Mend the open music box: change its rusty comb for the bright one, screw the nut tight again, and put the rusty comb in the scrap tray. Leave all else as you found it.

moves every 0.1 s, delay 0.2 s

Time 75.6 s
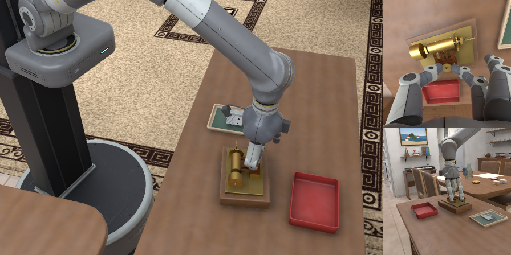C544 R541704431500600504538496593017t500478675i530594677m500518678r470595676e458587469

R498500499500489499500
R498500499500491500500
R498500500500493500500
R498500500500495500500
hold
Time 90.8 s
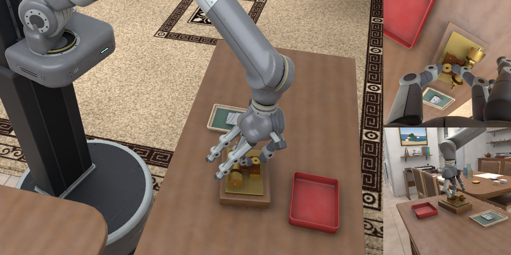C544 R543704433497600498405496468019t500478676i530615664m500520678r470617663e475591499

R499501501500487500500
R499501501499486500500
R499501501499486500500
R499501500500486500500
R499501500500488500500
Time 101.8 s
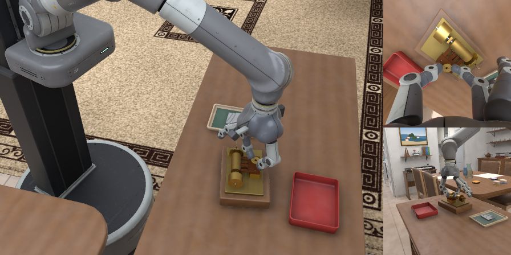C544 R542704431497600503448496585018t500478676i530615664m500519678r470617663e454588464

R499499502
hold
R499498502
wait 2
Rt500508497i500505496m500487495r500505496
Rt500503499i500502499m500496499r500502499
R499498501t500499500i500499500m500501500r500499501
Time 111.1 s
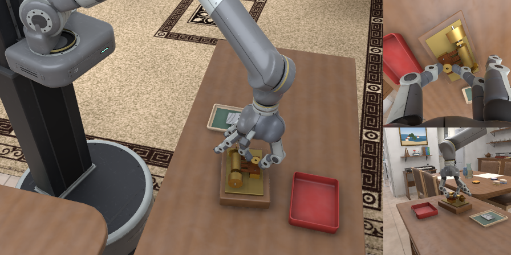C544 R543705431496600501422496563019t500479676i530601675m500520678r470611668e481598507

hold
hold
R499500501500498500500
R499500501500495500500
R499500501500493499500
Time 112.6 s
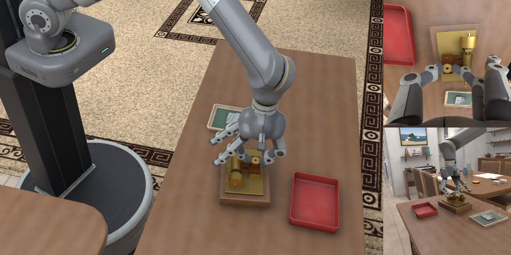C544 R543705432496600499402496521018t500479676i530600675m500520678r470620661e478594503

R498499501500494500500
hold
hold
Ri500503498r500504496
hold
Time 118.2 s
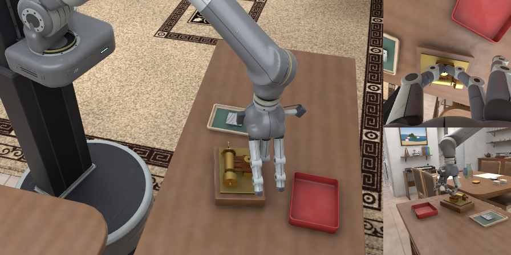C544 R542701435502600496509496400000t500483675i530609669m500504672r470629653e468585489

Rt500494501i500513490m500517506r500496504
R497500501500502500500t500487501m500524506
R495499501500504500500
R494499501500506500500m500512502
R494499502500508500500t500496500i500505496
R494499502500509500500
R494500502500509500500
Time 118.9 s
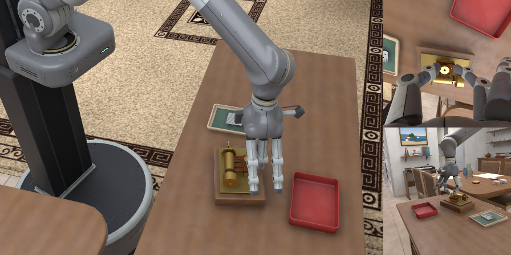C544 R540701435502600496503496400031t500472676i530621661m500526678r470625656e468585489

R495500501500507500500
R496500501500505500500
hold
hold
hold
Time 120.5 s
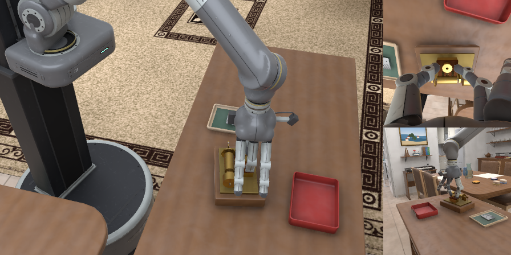C544 R537704436501600496488496401033t500471676i530625657m500527678r470625657e468584491

hold
Rt500505500m500495500
R499501502
Rt500505500
Rt500505500m500495500
Rt500505500m500501500
Rt500505500m500501500
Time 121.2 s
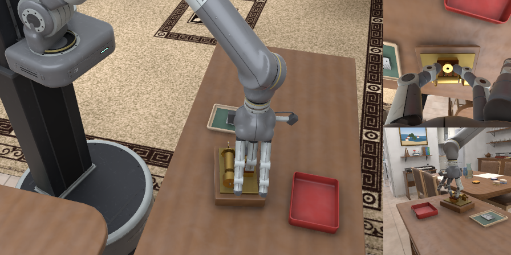C544 R537705436501600496488496401024t500475676i530625657m500523678r470625657e468584491

Rt500501500m500496499
Rt500505498i500496503m500488497r500497503
Rt500508496i500493506m500482494r500492506
Rt500510496i500493506m500482494r500491508
Rt500511496i500492506m500482494r500492506
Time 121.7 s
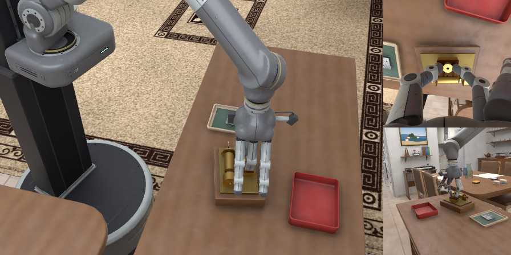C544 R537704436501600496488496401019t500479676i530622659m500521678r470624658e468584491

Ri500492506r500492506
Ri500492506r500491506
Ri500492505r500496503
Ri500492505
Ri500492505m500482493
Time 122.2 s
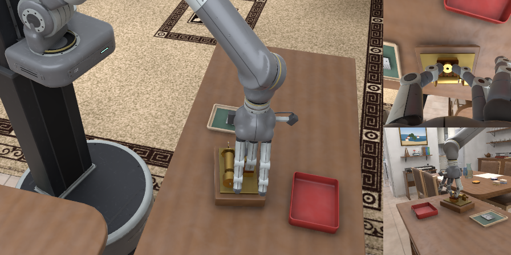C544 R537705436501600496488496401018t500479675i530610668m500521678r470605672e468584491

Ri500492505
hold
hold
R499500501500498500500
R499500501500495500500
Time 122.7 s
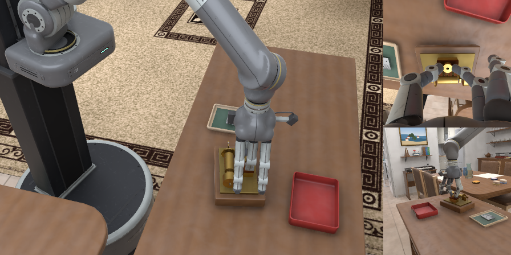C544 R537705436501600496488496401018t500480675i530600675m500521678r470608670e468584491

R499499501500493500500
R499499501500490500500
R499499501500487500500
R500499501500486500500
R500500501500485499500
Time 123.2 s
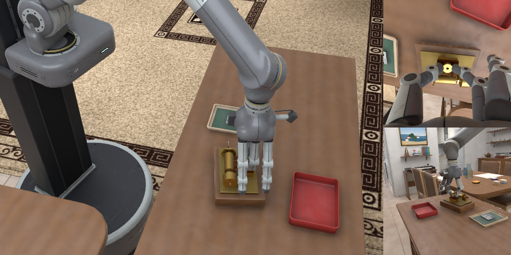C544 R537704436501600496505496400018t500479675i530599675m500520678r470608670e467583490

R499500501500484499500
R499499501500484500500
R499499501500485500500
R499500501500485500500
R499500501500484500500
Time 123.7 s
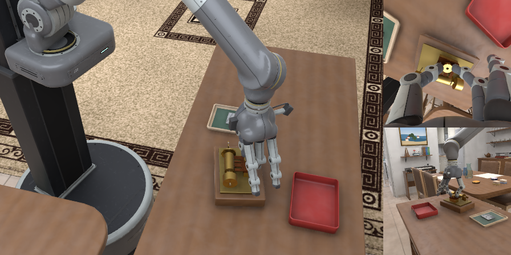C544 R536704436503600497534496406018t500479675i530599675m500520678r470608670e465583487

R499499501500484500500
R499499501500485500500
R499500501500485500500
R500500501500485500500
R500500501500485500500
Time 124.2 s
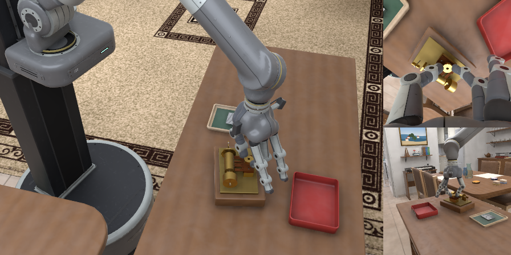C544 R536704436503600497558496419018t500479675i530599675m500520678r470608670e464582485

R499500501500484500500
R499500501500484500500
R499500501500485500500
R499500501500485500500
R499500501500485499500
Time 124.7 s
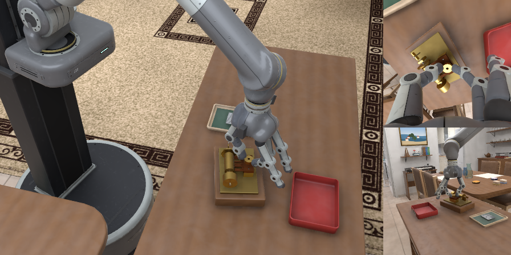C544 R535704435504600499580496440018t500479675i530599675m500520678r470608670e463582483

R499500501500485500500
R499500501500485500500
R498500501500487500500
R498500501500489500500
R499500501500492500500
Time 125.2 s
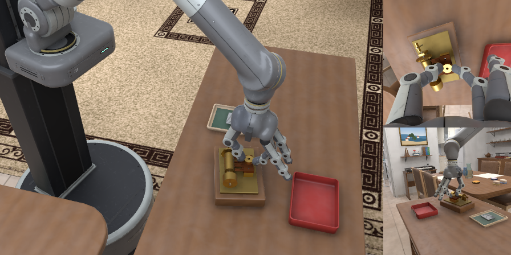C544 R535704434504600500594496467018t500479675i530599675m500520678r470608670e461582480

R499500501500495500500
R498500501500497500500
hold
hold
hold
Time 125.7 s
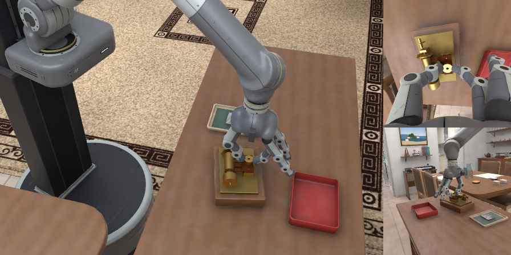C544 R535704434504600501597496476018t500479675i530599675m500520678r470608670e460582479

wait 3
R498499501500498500500
R498499501500495500500
R498500501500492500500
R498500501500490500500
R498500501500487500500
R498500502500485500500
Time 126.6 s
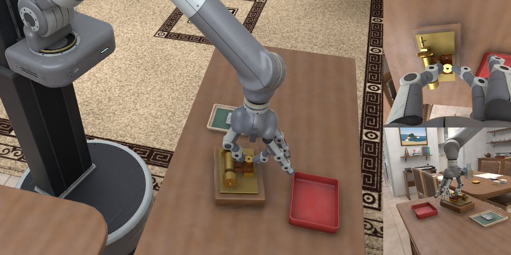C544 R535704434504600501598496483018t500479675i530599675m500520678r470608670e460582479

R498500502500484500500
R498499501500484500500
R499499501500484500500
R499500501500484500500
R498499501500484500500
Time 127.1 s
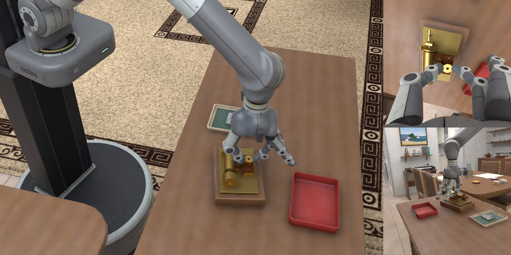C544 R535704433504600502599496514018t500479675i530599675m500520678r470608670e458582476

R498499501500484500500
R498499501500484500500
R499499501499484500500
R499499501499484500500
R498499501500484500500
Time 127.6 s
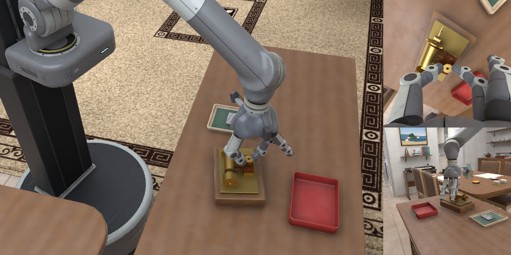C544 R535704433503600503590496544018t500479675i530599675m500520678r470608670e457582474

R498499501500484500500
R499499501500484500500
R499499501500484500500
R498499501500484500500
R498499501500484499500
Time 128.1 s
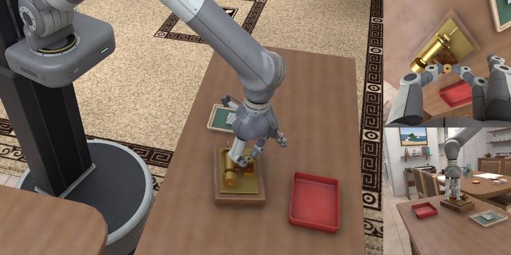C544 R535704432502600504574496567018t500479675i530599675m500520678r470608670e456583472

R498499501500484499500
R498499501500485500500
R498499501500485500500
R498499501500484500500
R498498501500484500500
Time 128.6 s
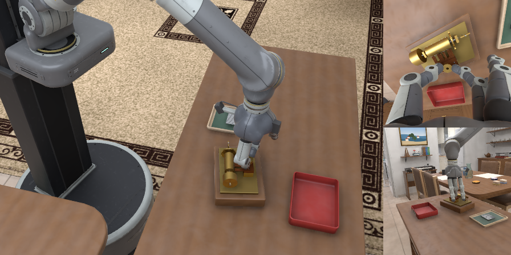C544 R536704432501600504550496587018t500479675i530599675m500520678r470608670e455583470

R498498501500484500500
R498498502500485500500
R499498502500487500500
R499499502500489500500
R499499502499491500500
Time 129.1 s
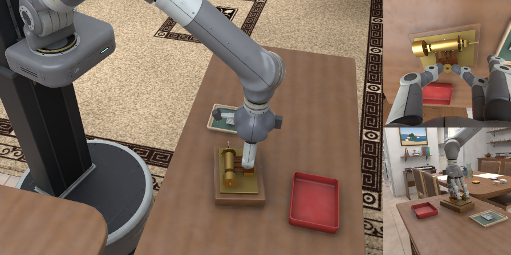C544 R536704432500600505521496598018t500479675i530599675m500520678r470608670e453583468

R499498501500494500500
R499498501500497500500
hold
hold
R498500501t500505498m500491497
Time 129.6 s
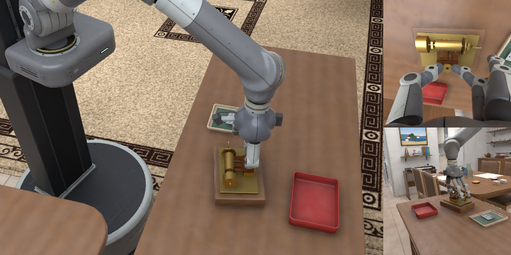C544 R537704432498600504507496600018t500479676i530599675m500520678r470608670e453584467

R498501502t500501500m500499500
R498501502t500498500m500501500
R498501501500501500500t500497500m500503500
R498501501500505500500t500496500m500504500
R499501502500510500500t500494500i500507496m500506500r500505497
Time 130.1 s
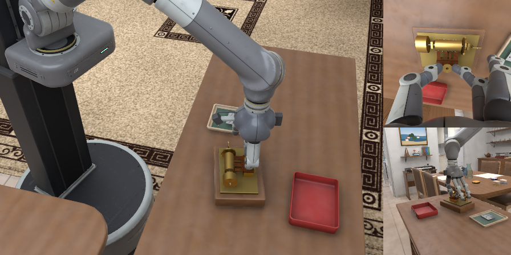C544 R536704432499600504507496600022t500477676i530599675m500522678r470608670e453584467

R499500502500516500500i500514491r500507495
R499500502500522500500i500514491m500503500
R498500502500527500500t500498500i500514490r500511491
R499500502500532500500i500513490r500509492
R499500501500534500500i500511491r500509492
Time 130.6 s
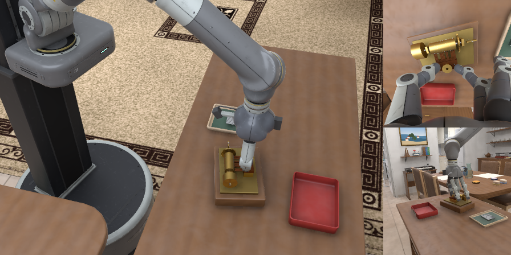C544 R536704432500600505536496593033t500471676i530612667m500527678r470614666e454583469

R499501501500534500500r500509492
R498501501499534500500r500507494
R499500502499534500500r500503497
R499499502500534499500i500501499r500505496
R499500501500533499500
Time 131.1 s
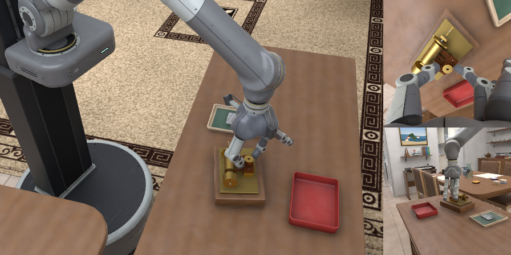C544 R535704433502600503586496551033t500471676i530624658m500527678r470621660e457582473

R498500501500533500500r500503497
R499500501500534500500r500504496
R499500501500534500500
R498500500500534500500
R499500501500534500500
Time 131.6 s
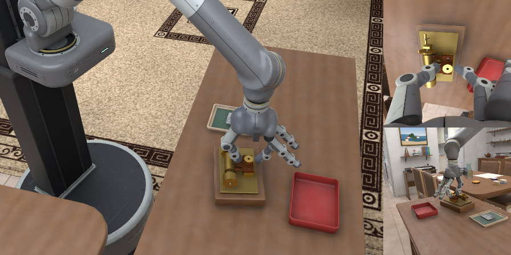C544 R534704434504600501598496481033t500471676i530625657m500527678r470621661e460581479

R499500501500534500500
R499500501500533500500
R499501501500533500500
R499501501500534500500
R499500501500534500500
